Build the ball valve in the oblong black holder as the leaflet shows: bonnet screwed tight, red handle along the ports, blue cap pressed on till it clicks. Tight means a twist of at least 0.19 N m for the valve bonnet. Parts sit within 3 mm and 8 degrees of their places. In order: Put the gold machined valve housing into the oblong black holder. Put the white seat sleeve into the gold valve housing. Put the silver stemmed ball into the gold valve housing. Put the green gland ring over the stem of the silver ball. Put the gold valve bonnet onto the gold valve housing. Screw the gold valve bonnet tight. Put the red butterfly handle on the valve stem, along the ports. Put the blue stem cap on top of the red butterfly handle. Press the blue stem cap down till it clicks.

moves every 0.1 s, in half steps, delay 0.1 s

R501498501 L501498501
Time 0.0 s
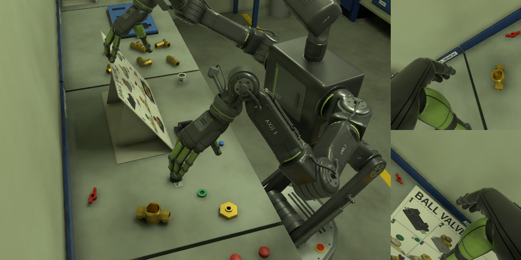C541 R451646508500600499410500456096t515488623i521606624m504606625r487607622l472604602e494642577 L499663416501600500590500543096t515512623i521394624m504394625r487393622l472396602e568670406

hold
Li501500500r500511501l500502501
Li502500500m501500500r500542494l502524507
Li502500500m502500500r502563467l506554496
Lr503550448l507560468
Ll505537455
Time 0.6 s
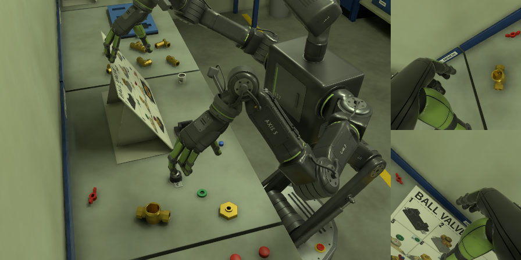C541 R451646508500600499410500456096t515488623i521606624m504606625r487607622l472604602e494642577 L499663416501600500590500543096t515512623i523395624m505394625r488451601l476439605e568670406

Ll501510465
Ll500500486
Lt500499500i500501500m500501500r500499495l500499494
L494508503500494500500t500488501i500515501m500512500
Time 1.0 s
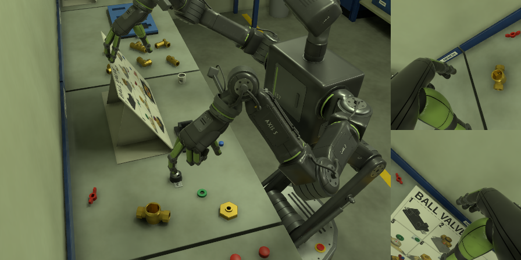C541 R451646508500600499410500456096t515488623i521606624m504606625r487607622l472604602e494642577 L499663416501600500590500543096t515512623i523395624m506394625r490461570l478462562e568670406

L485524505500482500500e500500500
L469546507500470500500t500486501i501513500m500512500e499494501
L456562509500460500500t500495500i501504500m500510500e496490504
L447576511499450501500t500494500i500504500m500505500e477496516
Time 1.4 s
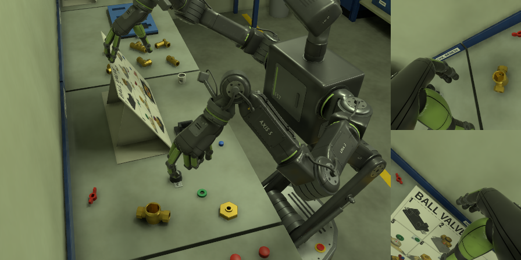C541 R451646508500600499410500456096t515488623i521606624m504606625r487607622l472604602e494642577 L494671417501600500582499557073t515498624i524411625m506408625r490460566l479461560e568669407

L440584509499444501500t500499500i500501500m501500500
L438592511500442500500t500491500i500505500m500502500r500500499l500500499
L438590511500442500500t500499500i500501500m500501500r499500500l501500500
L444580511499448501500t500492500i500504500m500505500r500500499l500500499
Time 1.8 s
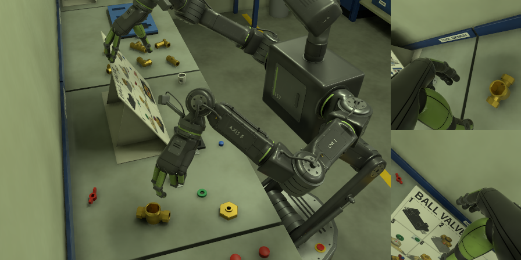C541 R451646508500600499410500456096t515488623i521606624m504606625r487607622l472604602e494642577 L480691419501600500551499586063t515492624i524415625m506412625r490460566l478461559e555674416

L454570512499454501500t500502500i500498500m500501500r500500501l500500501
L466552510499464501500
L476536505499476501500
L487520502499486501500
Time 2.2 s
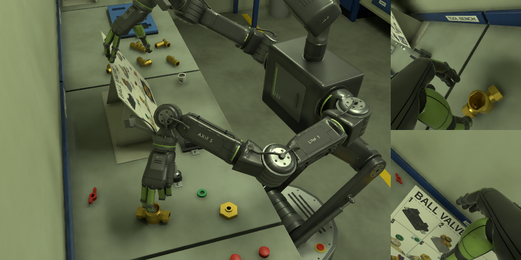C541 R450646509500600499410500456096t515488623i521606624m504606625r487607622l472604602e494642577 L470705422501600500521500598063t515492624i524414625m506414625r490460567l478461560e546678427

Lr500500499
hold
hold
hold
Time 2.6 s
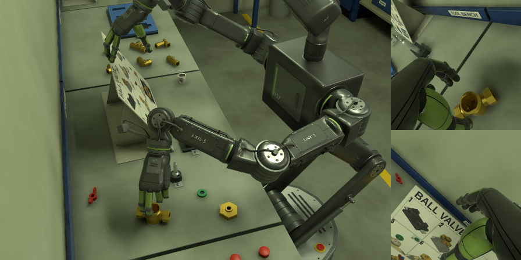C541 R451646509500600499410500456096t515488623i521606624m504606625r487607622l472604602e494642577 L469707422501600500517500598064t515493624i524413625m506413625r490460566l478461560e545678428

hold
hold
L503496500
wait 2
L503502500
L503524500
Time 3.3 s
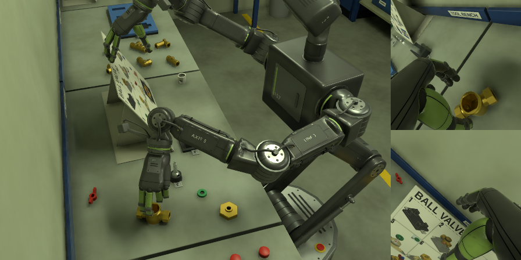C541 R451646509500600499410500456096t515488623i521606624m504606625r487607622l472604602e494642577 L469707422501600500518500598064t515493624i524413625m506413625r490460566l478461560e545679428

L503546500e505522494
L501552501
L501542501
L503524503
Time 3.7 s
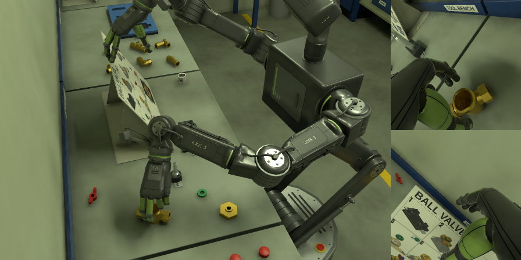C541 R450646509500600499410500456096t515488623i521606624m504606625r487607622l472604602e494642577 L469716422501600500518500598064t515493624i524413625m506413625r490460566l478461560e546684427

hold
L503498500
Lt500494500i500506500m500506500
Lt500488500i500512500m500512500
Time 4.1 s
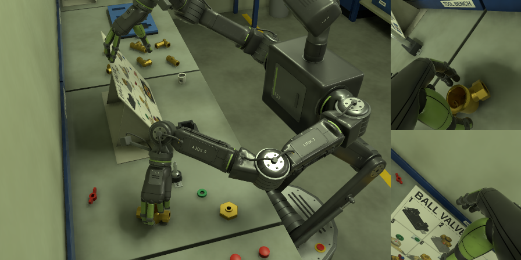C541 R451646509500600499410500456096t515488623i521606624m504606625r487607622l472604602e494642577 L469718422500600500518500598062t515492624i524415625m506415625r490460566l478461560e546684427

Li500512500m500512500
Lt500490500i500512500m500512500
Lt500490500i500512500m500511500
Lt500501500i500501500m500501500
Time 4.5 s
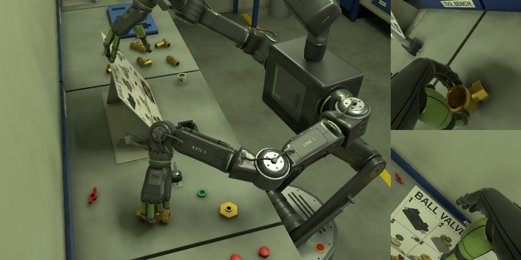C541 R451646509500600499410500456096t515488623i521606624m504606625r487607622l472604602e494642577 L469718422500600500518500598038t515482625i524428626m506428626r490460566l478461560e546684427

Lt501491498i499503499m500503498r500500499l501500498
Lt502480495i498507497m500507496r500500497l501500497
Lt502474493i498511497m500511496
L503498500t502476494i499512497r500500497l501500497
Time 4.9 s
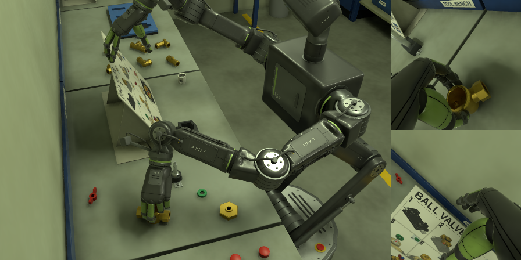C541 R451646509500600499410500456096t515488623i521606624m504606625r487607622l472604602e494642577 L469718422501600500518500598037t515480624i524428625m506428625r490460563l479461557e546684427

Lt502475493i499515497m499514496r500500497
Ll500500498
Lt502482496i498511498m500510497r500500497l500500498
L501494501i498510498l500500498
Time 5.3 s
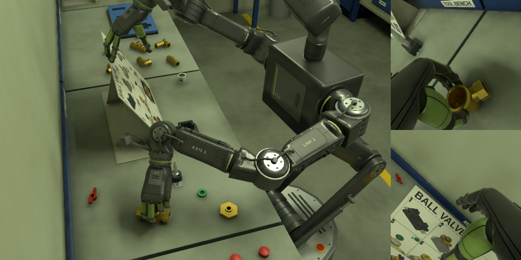C541 R451646509500600499410500456096t515488623i521606624m504606625r487607622l472604602e494642577 L469718422500600500518500598036t515480624i524428625m506429625r490460560l479461555e546684427

L501472501r500499497l500499498
L503442506l500499498
Re498500496 L506408517501506501500t501479495i499511498m500510497l500499498e496446504
L513390536500514500500t501476494i499513497m500511496r500499499e501422501
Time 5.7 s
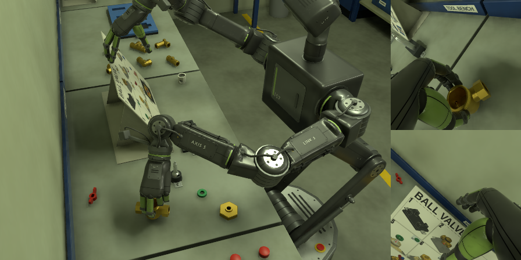C541 R450646508500600499410500456096t515488623i521606624m504606625r487607622l472604602e494642577 L469708424501600500519500598037t516480624i524428626m506429625r490459558l479460552e546678427

L522404567499526501500t501474493i498514497m500512496l500499499e512422492
L529434598500538500500r499499499e517434491
L534466613501544499500t502474493r499499499e521438492
L537484619501546499500e518438498
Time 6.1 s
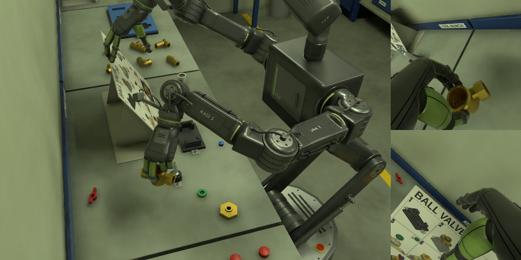C541 R451646509500600499410500456096t515488623i521606624m504606625r487607622l472604602e494642577 L474693443500600499544501590036t515480624i524428626m506429625r490458556l478459551e549662425

L537494622501548499500e509460505
L537492624503550500500e496482513
L537492624503550500500e488494519
L537492624500550500500e484494526
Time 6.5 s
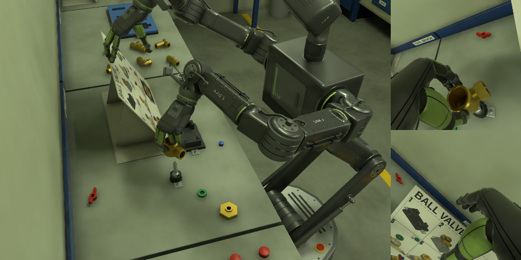C541 R450646509500600499410500456096t515488623i521606624m504606625r487607622l472604602e494642577 L482693470500600500574500568036t515480624i524428626m506429625r490458556l478459551e549657428

L537494624500548500500e479494535
L537498624503548500500e476500538
L536518615503544500500e475510536
L532542601501540499500e474522534
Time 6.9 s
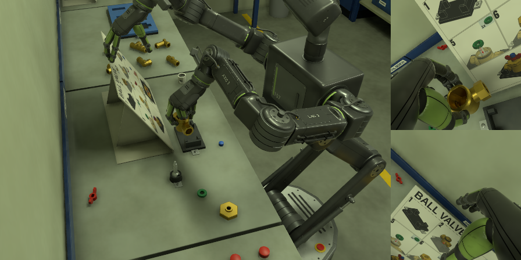C541 R451646509500600499410500456096t515488623i521606624m504606625r487607622l472604602e494642577 L490695496500600499593500537036t515480624i524428626m506429625r490458556l478459551e544657436

L521556566500526500500e480530522
L510556531501512501500e486536509
L503534508e494522500
L503508500e500506497
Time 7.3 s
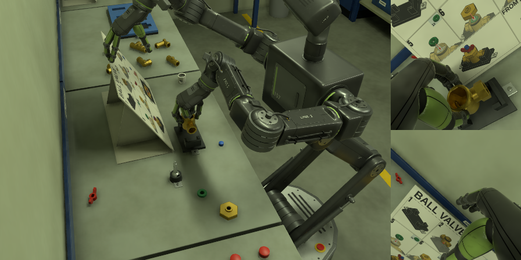C541 R450646509500600499410500456096t515488623i521606624m504606625r487607622l472604602e494642577 L493706506500600499597500525036t515480624i524428626m506429625r490458556l478459551e541663439

R506496500 L504496498
hold
L503498500
L503508500
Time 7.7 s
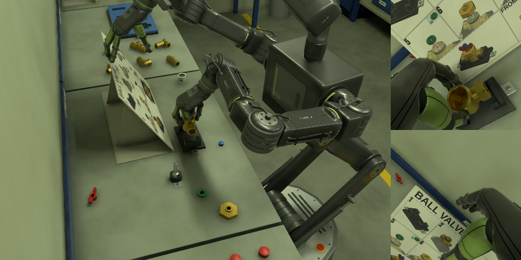C541 R451646509500600499410500456096t515488623i521606624m504606625r487607622l472604602e494642577 L493706506500600500597500525036t515480624i524428626m506429625r490458556l478459551e541663439

L504518498
L504514498
L504506498500498500500
L503500497
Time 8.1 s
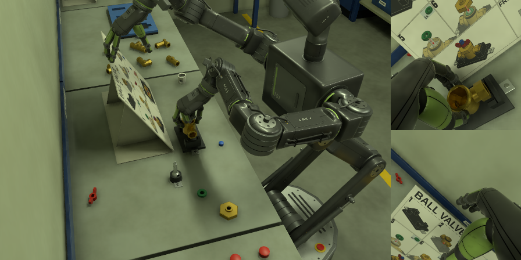C541 R450646509500600499410500456096t515488623i521606624m504606625r487607622l472604602e494642577 L493710506500600500597500526036t515480624i524428626m506429625r490458556l478459551e540665439

L503498497
L503498500
L503498503
L503498500
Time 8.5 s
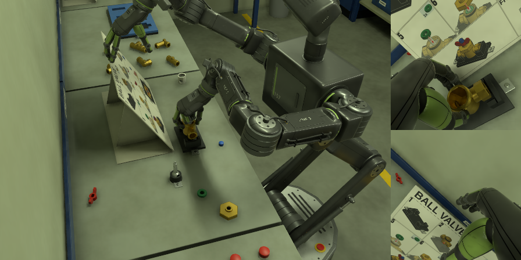C541 R451646509500600499410500456096t515488623i521606624m504606625r487607622l472604602e494642577 L493711506500600500597500526036t515480624i524428626m506429625r490458556l478459551e540665439

L504498496
L503498497
L500498503
L501500501
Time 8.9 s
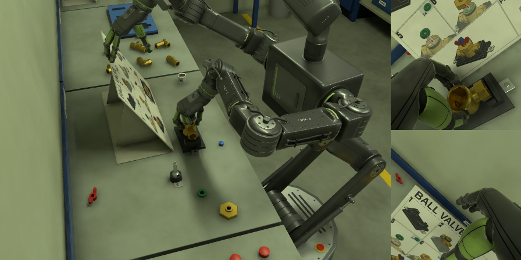C541 R451646509500600499410500456096t515488623i521606624m504606625r487607622l472604602e494642577 L493711506500600500597500526036t515480624i524428626m506429625r490458556l478459551e540666439

L504500496
L504502498
L501502501
L501504501
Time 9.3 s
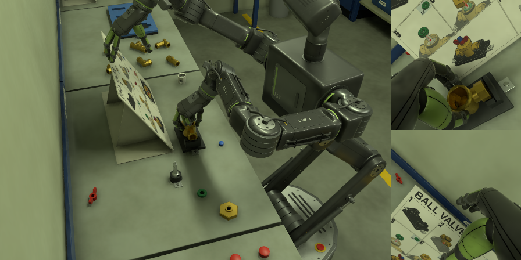C541 R451646509500600499410500456096t515488623i521606624m504606625r487607622l472604602e494642577 L493713506501600500597500526036t515480624i524428626m506429625r490458556l478459551e540666439

L501504499
L504504498
L504504498
L503502500
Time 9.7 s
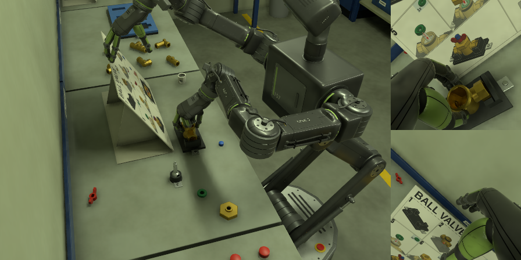C541 R451646509500600499410500456096t515488623i521606624m504606625r487607622l472604602e494642577 L493715506500600500597500526036t515480624i524428626m506429625r490458556l478459551e540668439

hold
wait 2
L504498498t502487497i499507498m499506498
Lt499500500i500501500m500501500
L503496500t500502500i500498500m500498500
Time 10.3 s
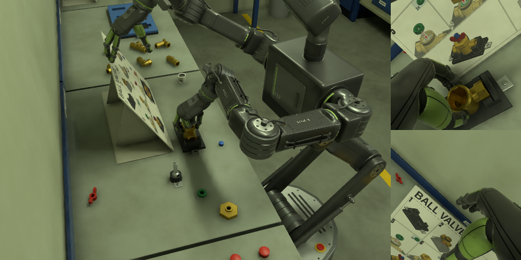C541 R451646509500600499410500456096t515488623i521606624m504606625r487607622l472604602e494642577 L493715506500600500597500526037t515480624i524428626m506429625r490458556l478459551e540668439

Lt500504500i500496500m501496500
Lt500509500i500489500m500489500r500501502l500501501
Lt500509500i500490500m500489500r501503503l500501504
Lt500505500m500493500r500501506l500501503
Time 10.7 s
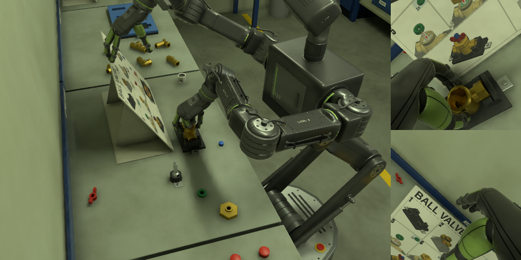C541 R451646509500600499410500456096t515488623i521606624m504606625r487607622l472604602e494642577 L493715506500600500597500526052t515488624i524420626m506421626r490459557l478459552e540668439

Li500498500r500500504l501501505
Lr500501503l501501504
Lr500500502l501501504
L503490497i500501500r500500502l500500502
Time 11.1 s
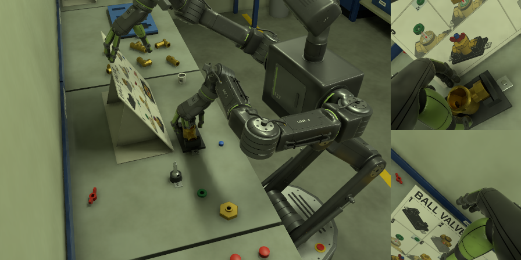C541 R451646509500600499410500456096t515488623i521606624m504606625r487607622l472604602e494642577 L493715506500600500597500526059t515491624i524416626m506416625r490461563l479461558e540668439

L501476499r500500502
L503462514500508500500t500495500i500504500m500505500r500500502l500500501
L506454538500522500500e498470517
L508460568500538500500t500495500i500504500m500505500
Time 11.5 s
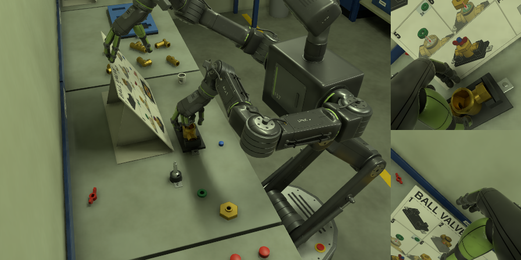C541 R451646509500600499410500456096t515488623i521606624m504606625r487607622l472604602e494642577 L493710508501600500598499521054t515488624i524418626m506419626r490460565l478461559e540664441

L509476596500554500500t500498500i500501500m500501500e487482540
L512488614500564500500t501490499i500505499m500505499r500499499l501500499e491462551
L513490618501566501500t500497499i500503499m500503499r500499500l501500500e491464557
L512494617501566501500t501490499i499507499m500506499r500499498l500500498e485494560
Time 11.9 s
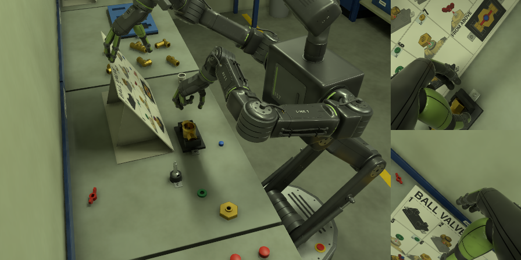C541 R451646509500600499410500456096t515488623i521606624m504606625r487607622l472604602e494642577 L495705530501600499598499480042t515481624i524423625m506424625r490460565l479461559e537657452

L510502613501564501500t500504500i500499500m500498500r500500501l500500501e487498564
L509514593503554500500t500504501m500497501l500500501e488506557
L508524565501538501500l500500501
L506524535501522501500
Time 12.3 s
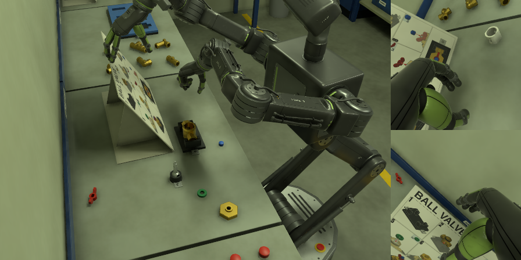C541 R451646509500600499410500456096t515488623i521606624m504606625r487607622l472604602e494642577 L496707552501600499580499440044t515482624i524423625m506423625r490460566l479461560e535659464

L503512514
hold
hold
hold
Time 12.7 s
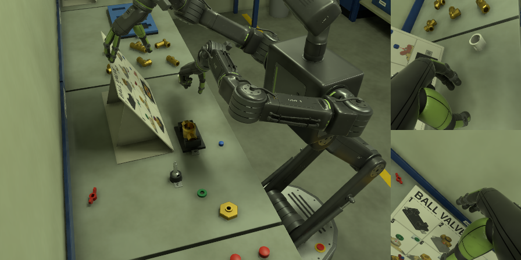C541 R451646509500600499410500456096t515488623i521606624m504606625r487607622l472604602e494642577 L496710555500600499576500435045t515483624i524423625m506423626r490460566l479461560e534660465

B501496497
B505486487
B510473474
B514461464
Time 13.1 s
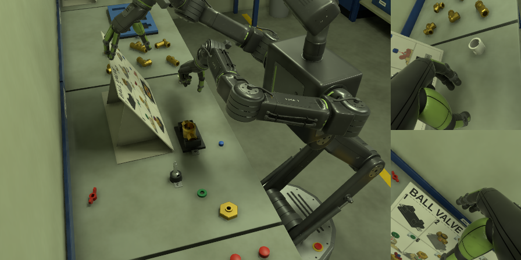C541 R447645517500600500408500460096t515488623i521606624m504606625r487607622l472604602e492642585 L494709562499600500574500432045t515483624i524423625m506423626r490460566l479461560e527660472

L495504509 B515456460
B515457462
B512465469
B508478480
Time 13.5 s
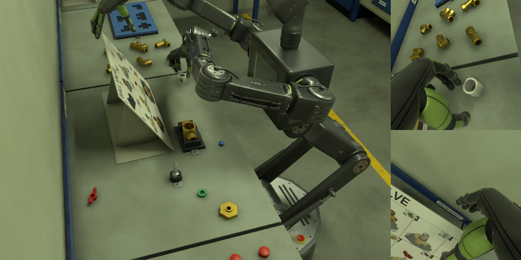C541 R431647552501600499404500470096t515488623i521606624m504606625r487607622l472604602e486642611 L484710590500600499566499424045t515483624i524423625m506423626r490460566l479461560e509660494

hold
hold
hold
hold
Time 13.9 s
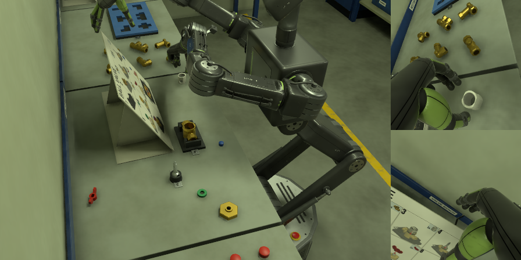C541 R433645551500600500404500471096t515488623i521606624m504606625r487607622l472604602e486641613 L485709590499600500565500424045t515483624i524423625m506423626r490460566l479461560e507660496

hold
hold
hold
hold
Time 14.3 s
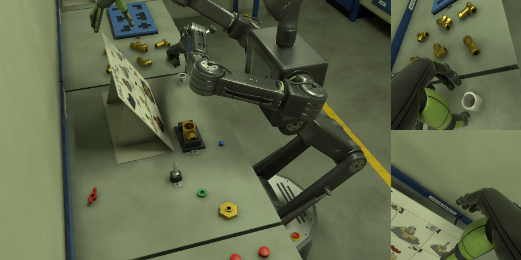C541 R431646554500600499404500472096t515488623i521606624m504606625r487607622l472604602e486642613 L484710592500600499565499424045t515483624i524423625m506423626r490460566l479461560e507660497

hold
hold
L494498486500486500500
L483498471500470500500
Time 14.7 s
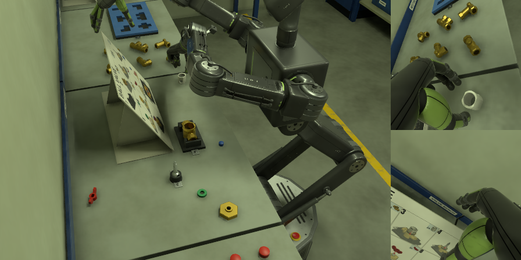C541 R432646553500600499404500472096t515488623i521606624m504606625r487607622l472604602e486642613 L484710590500600499568500426045t515483624i524423625m506423626r490460566l479461560e507660496

L476498456500456500500
L472498444500446500500
L469496442500444500500
L472498447499448501500e505480494
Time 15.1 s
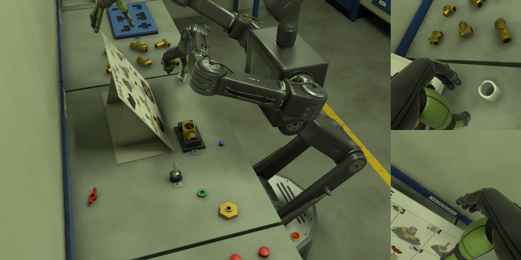C541 R432646553500600499404500472096t515488623i521606624m504606625r487607622l472604602e486642613 L477710580500600500590500457045t515483624i524423625m506423626r490460566l479461560e508656492

L477498460499458501500e506482500
L485498472499470501500
L492498485500484500500
hold
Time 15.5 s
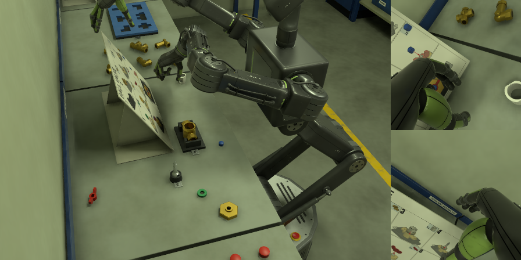C541 R432646553500600499404500472096t515488623i521606624m504606625r487607622l472604602e486642613 L473710573500600500598500479045t515483624i524423625m506423626r490460566l479461560e508654492

hold
hold
B499499500
B493493500
B482483500
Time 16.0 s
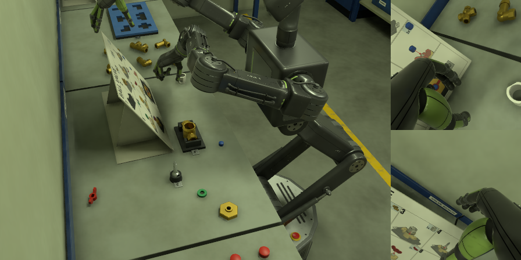C541 R432646553500600499404500472096t515488623i521606624m504606625r487607622l472604602e486642615 L473710574500600500598500479045t515483624i524423625m506423626r490460566l479461560e509654494

B472474500
B468469500
B471471500
B479479500
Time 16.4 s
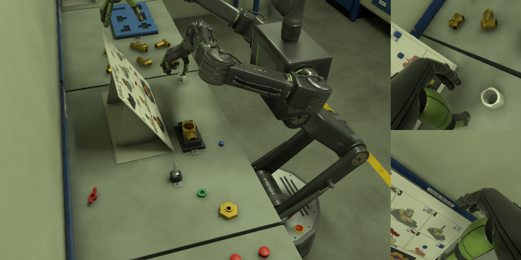C541 R441645569500600499404499472096t515488623i521606624m504606625r487607622l472604602e495642631 L483709589500600499598500479045t515483624i524423625m506423626r490460566l479461560e518654509

B491491500
hold
hold
hold
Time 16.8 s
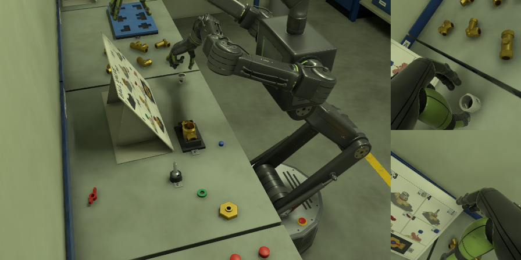C541 R443646572500600500404500471096t515488623i521606624m504606625r487607622l472604602e496642632 L484710592500600500598500479045t515483624i524423625m506423626r490460566l479461560e520654511

hold
hold
hold
hold
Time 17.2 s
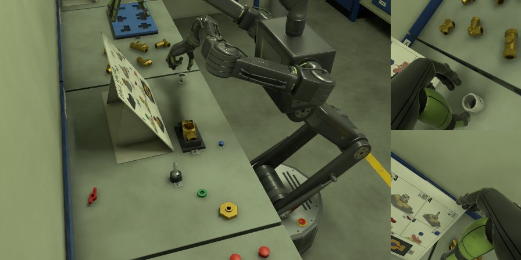C541 R443646573500600499404500472096t515488623i521606624m504606625r487607622l472604602e497642633 L485710593500600499598500479045t515483624i524423625m506423626r490460566l479461560e520654512

hold
hold
L503520500500498500500e492526503
L501542501500496500500e486550503
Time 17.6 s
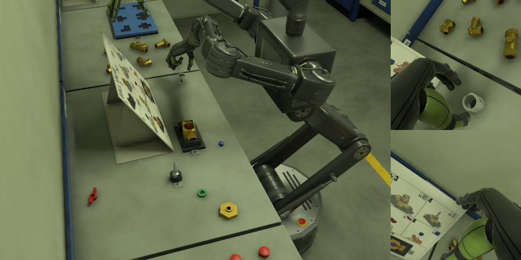C541 R443646572500600499404500471096t515488623i521606624m504606625r487607622l472604602e497642633 L484710592500600500598500479045t515483624i524423625m506423626r490460566l479461560e519656511

L503548500e486558503
L503538500500498500500e490550499
L503520500e494532500
hold
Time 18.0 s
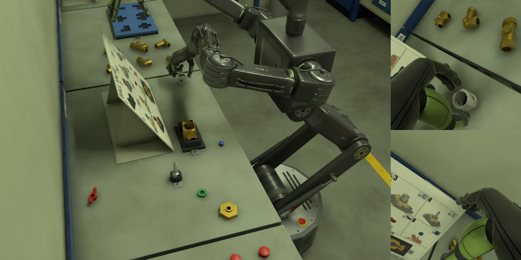C541 R442646573500600499404500472096t515488623i521606624m504606625r487607622l472604602e497642633 L484720593501600500598499481045t515483624i524423625m506423626r490460566l479461560e517666512

hold
Lt500493500i500505500m500506500
Lt500487500i500511500m500512500
Lt500487500i500511500m500513500
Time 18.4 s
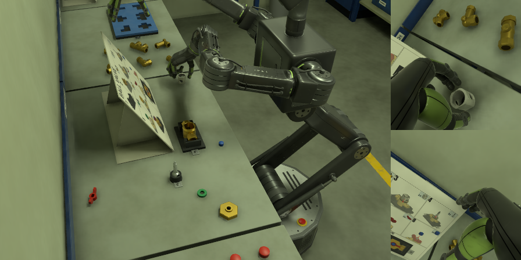C541 R443646573500600499404500472096t515488623i521606624m504606625r487607622l472604602e497642633 L484720593500600499598499481039t515480625i524426625m506426626r490460566l479461560e517666512

Lt500490500i500511500m500506500
Lt500499499i500499500m500502499
Lt500494498i499500499m500503498r500500499l500500499
Lt501490497i499502499m500505498r500500497l501500497
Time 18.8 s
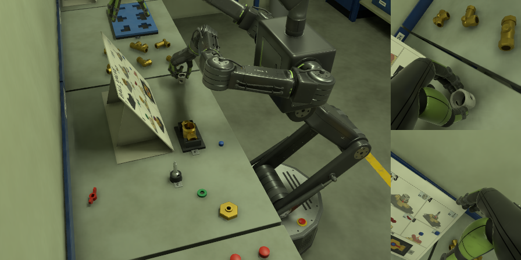C541 R443646573500600499404500472096t515488623i521606624m504606625r487607622l472604602e497642633 L484720593500600499598499481027t515474625i524432626m506433626r490460566l479461560e517666512

Lt501487497i499505499m500506498
L501498499t501489497r500500497l501499497
Li499506499m499507498r500500497l501500497
Ll500500498
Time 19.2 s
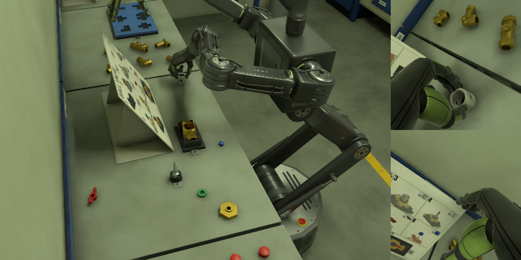C541 R443646573500600499404500472096t515488623i521606624m504606625r487607622l472604602e497642633 L484720593500600499598499481025t515473624i523432625m507433626r490460562l479460556e517666512

Lr500500497l500500498
hold
L503494497t500488498r500499497l500499498
L504480487500498500500
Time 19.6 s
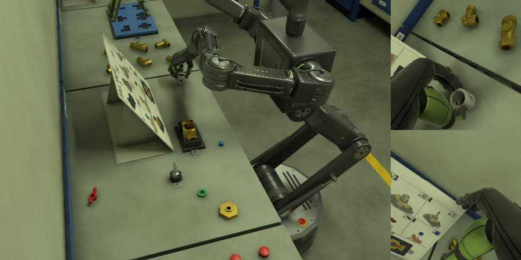C541 R443646573500600499404500472096t515488623i521606624m504606625r487607622l472604602e497642633 L484720593500600499598499481025t515473624i523433625m506433626r490460559l479460554e517666512

L505464472500496500500
L507458439501492501500t501488497r499499499l500499498
L509462408500486500500
L513468386500482500500e518480407
